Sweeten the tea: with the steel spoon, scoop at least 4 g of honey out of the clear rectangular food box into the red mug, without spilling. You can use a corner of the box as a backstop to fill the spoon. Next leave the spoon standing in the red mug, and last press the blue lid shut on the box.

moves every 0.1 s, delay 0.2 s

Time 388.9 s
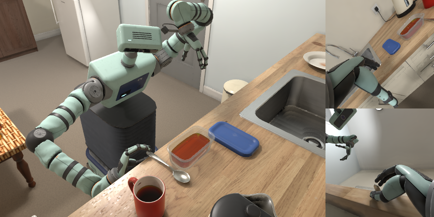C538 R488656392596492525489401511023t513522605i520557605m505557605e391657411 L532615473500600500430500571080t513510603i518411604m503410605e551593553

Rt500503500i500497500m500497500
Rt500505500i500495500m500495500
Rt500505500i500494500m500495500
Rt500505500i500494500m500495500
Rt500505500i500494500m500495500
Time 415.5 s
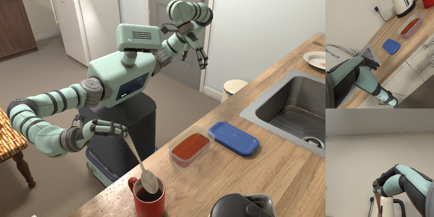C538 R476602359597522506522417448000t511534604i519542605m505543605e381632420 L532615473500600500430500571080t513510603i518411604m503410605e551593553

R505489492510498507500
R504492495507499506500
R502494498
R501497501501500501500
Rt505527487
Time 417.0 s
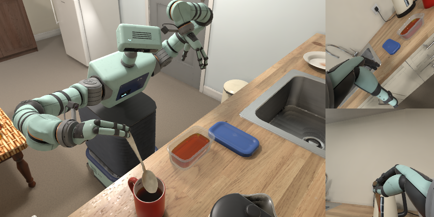C538 R478598355594531513532429438000t511534604i519542605m505543605e388631416 L532615473500600500430500571080t513510603i518411604m503410605e551593553

Rt505527486
hold
hold
hold
hold
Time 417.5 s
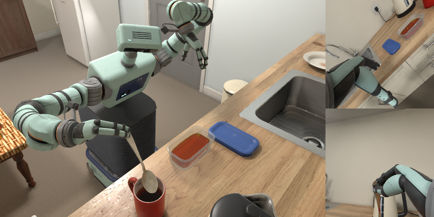C538 R478598355594531513532429438000t511534604i519542605m505543605e388631416 L532615473500600500430500571080t513510603i518411604m503410605e551593553

hold
hold
hold
hold
hold
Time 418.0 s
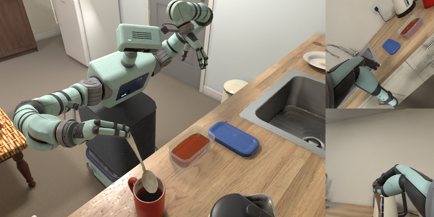C538 R478598355594531513532429438000t511534604i519542605m505543605e388631416 L532615473500600500430500571080t513510603i518411604m503410605e551593553

Rt506527486
hold
hold
hold
hold
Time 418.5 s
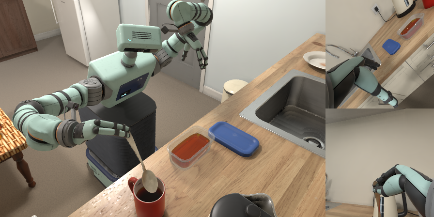C538 R478598355594531513532429438000t511534604i519542605m505543605e388631416 L532615473500600500430500571080t513510603i518411604m503410605e551593553

hold
hold
hold
hold
hold
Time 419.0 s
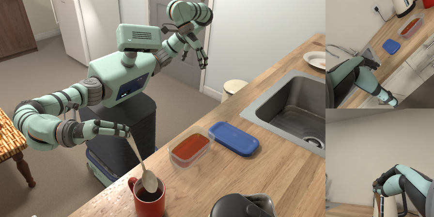C538 R478598355594531513532429438000t511534604i519542605m505543605e388631416 L532615473500600500430500571080t513510603i518411604m503410605e551593553

hold
hold
hold
hold
hold
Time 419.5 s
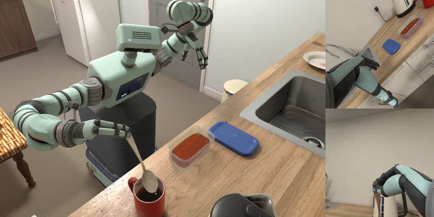C538 R478598355594531513532429438000t511534604i519542605m505543605e388631416 L532615473500600500430500571080t513510603i518411604m503410605e551593553

hold
hold
hold
R502499499502500503500
R504501496505499507500
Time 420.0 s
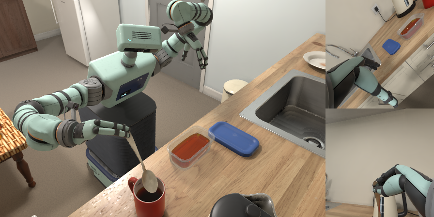C538 R478598355594531513532429438000t511534604i519542605m505543605e388631416 L532615473500600500430500571080t513510603i518411604m503410605e551593553

R505506495507499509500
R506511494506499509500t507527486i496484492m499486491
R505514495504499506500
R504517497502500503500
R503519499501500502500
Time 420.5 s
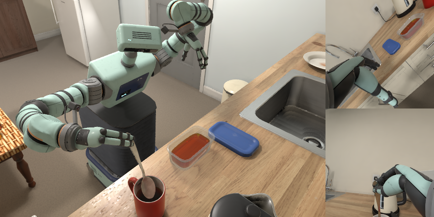C538 R481605351589542519542441431000t512534604i520542605m505543605e394629414 L532615473500600500430500571080t513510603i518411604m503410605e551593553

R503518499501500501500
R502515499
R502512500501500501500
R503505502
R504500503
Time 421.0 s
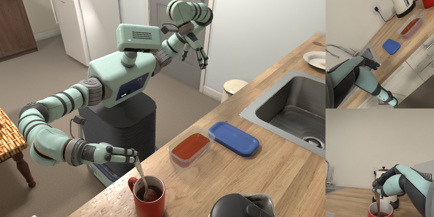C538 R482614350588543520543443430000t512534604i520542605m505543605e393632414 L532615473500600500430500571080t513510603i518411604m503410605e551593553

R500497505
R496497506
R494497502
R495497498
R499498496
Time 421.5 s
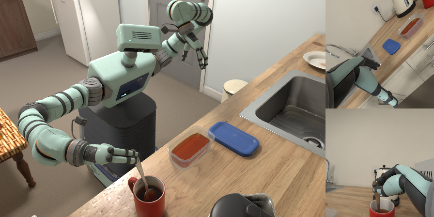C538 R481615350588543520544443430000t512534604i520542605m505543605e391632414 L532615474500600500430500571080t513510603i518411604m503410605e551593553

R503498495
R506497498
R507497502
R505498506
R502498509
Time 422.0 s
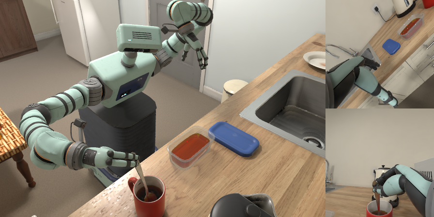C538 R483615348588544520544443430000t512534604i520542605m505543605e395632413 L532615473500600500430500571080t513510603i518411604m503410605e551593553

R497498509
R494498506
R493497501
R494497498
R499498496
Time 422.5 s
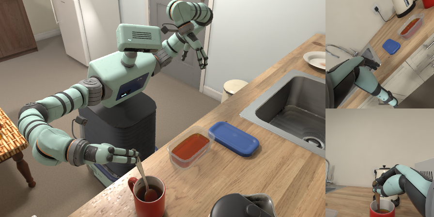C538 R481614351588543519543443430000t513534604i520542605m505543605e392632414 L532615474500600500430500571080t513510603i518411604m503410605e551593553

R503498496
R504498501
R503497505
R501491505
R499485504e506494500
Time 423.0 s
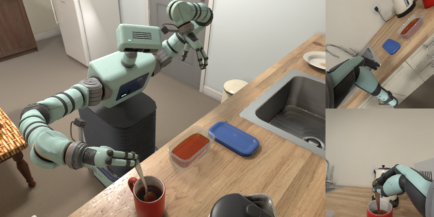C538 R482614349588544520544443430000t513534604i520542605m505543605e393632413 L532615473500600500430500571080t513510603i518411604m503410605e551593553

R499483504
R498481504
R498480504
R497479504
R497480504
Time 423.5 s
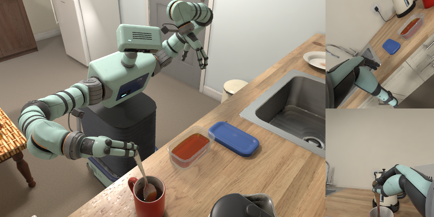C538 R481606350588544520544444430000t513534605i520542605m505543605e395629414 L532615473500600500430500571080t513510603i518411604m503410605e551593553

R498480503
R499481503
R499484504
R499490504
hold
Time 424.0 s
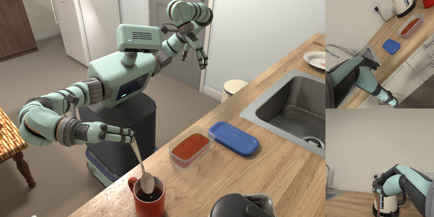C538 R480597351588544520544444430000t513534605i520542605m505543605e398626414 L532615473500600500430500571080t513510603i518411604m503410605e551593553

R500498502
hold
R500498503499500499500
R497499507496501496500
R493501512492502494500
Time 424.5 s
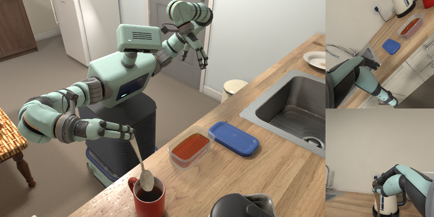C538 R480596352589543519543442431000t513534605i520543605m505543605e398626414 L532615473500600500430500571080t513510603i518411604m503410605e551593553

R490503516489503491500
R489503519487503489500
R489503520487503489500
R491504521487503489500
R493506521486504489500
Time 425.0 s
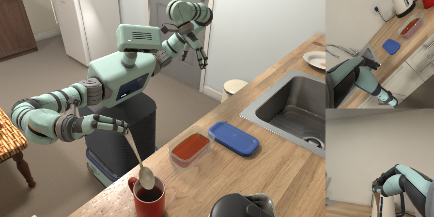C538 R476598359595530506528423442000t513534605i520543606m505543605e382631420 L532615473500600500430500571080t513510603i518411604m503410605e551593553

R495508521486506490500
R498510520487507490500
R500511520487508491500
R503512521487509492500t504528485m499488492
R507512522488511492500
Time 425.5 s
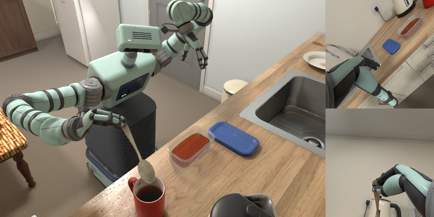C538 R474603370599512488507408463000t514534605i520543606m505542605e372631427 L532615474500600500430500571080t513510603i518411604m503410605e551593553

R515510525490513494500
R523507528493514496500
R532503531496514498500
R538501534498515500500
R541500535499516501500t502527485m499489493
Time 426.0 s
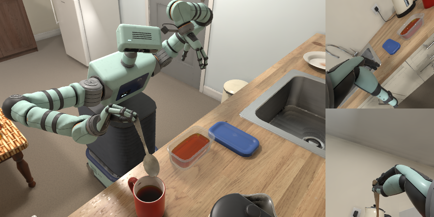C538 R484609383593499464490403478000t515534605i520543606m505542604e375632424 L532615473500600500430500571080t513510603i518411604m503410605e551593553

R542500535499517501500e554497473
R541501535499517501500
R540500536499516500500m498490494
R539501535500516500500
R538501534501516500500
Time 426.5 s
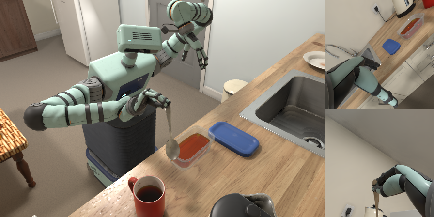C538 R509610402576499435484403482000t515534604i520543606m506542604e405631410 L532615473500600500430500571080t513510603i518411604m503410605e551593553

R536505531502515499500e577498505
R532509529502514499500e569498512
R528512527503513499500t500527486m498491495e563502517
R525514524504511499500e556511518
R520512519504508500500e542521513
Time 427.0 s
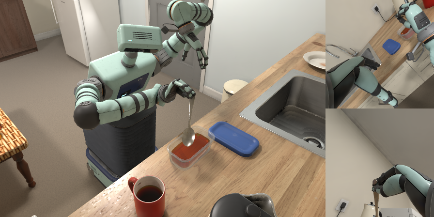C538 R528616417556502417478404483000t515534604i520543606m504542604e444630413 L532615474500600500430500571080t513510603i518411604m503410605e551593553

R513507513503506500500m501489494e529523509
R504503506
R499500502500501500500
hold
hold
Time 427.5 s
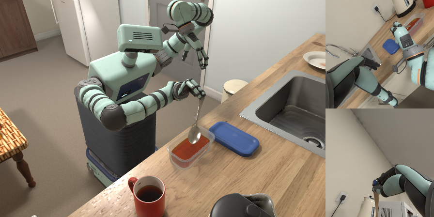C538 R533619421550505414477405481000t514534604i520543606m504542605e458637417 L532615474500600500430500571080t513510603i518411604m503410605e551593553

Rt500527486m500490494
hold
R498499501
R497499501
Rt499527486m498491495
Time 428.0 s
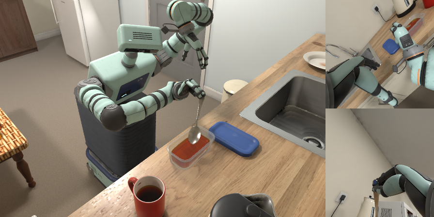C538 R533619421550505414477405481000t514534604i520543606m506542605e458637417 L532615474500600500430500571080t513510603i518411604m503410605e551593553

hold
hold
R497505498498502501500e500513497
R495512495497503502500e499523495
R495513494497503502500e497524495
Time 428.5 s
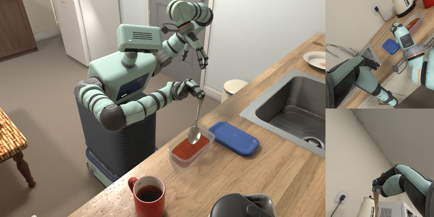C538 R532621420548505412478404483000t514534604i520543606m507542605e457640416 L532615474500600500430500571080t513510603i518411604m503410605e551593553

R495510493e496521495
R495508493498501500500e494516495
R495508493e494512496
R495507493499500500500e493509496
R496507493499500501500e493509496
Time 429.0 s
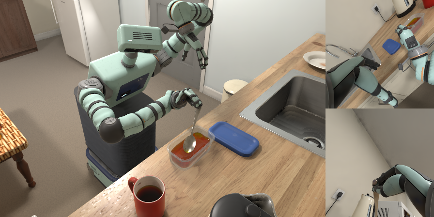C538 R530627416546503411479403486000t514534604i520543606m507542605e454650413 L532615474500600500430500571080t513510603i518411604m503410605e551593553

R497507493
R497507493499500500500
R496507494498500500500
R497508496498500501500
R499508500495500502500
